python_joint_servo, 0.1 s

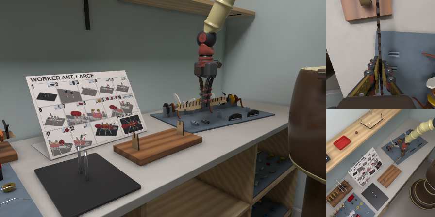R joints -34 16 51 85 0 28 -71, 460 295 125, 0 0 -100, 96 27 0, 5. Torso joints 352. Base. Camera -431 849 338, 90 -36 -23, -37 -93 0
arm.servo_j([-0.601, 0.276, 0.887, 1.484, -0.004, 0.491, -1.235])
arm.gripper.move(0.005)
torso.move(0.352)
base.move(0.000, 0.000, 0.000)

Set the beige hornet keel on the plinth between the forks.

arm.servo_j([-0.693, 0.299, 0.872, 1.458, 0.013, 0.506, -1.175])
arm.gripper.move(0.000)
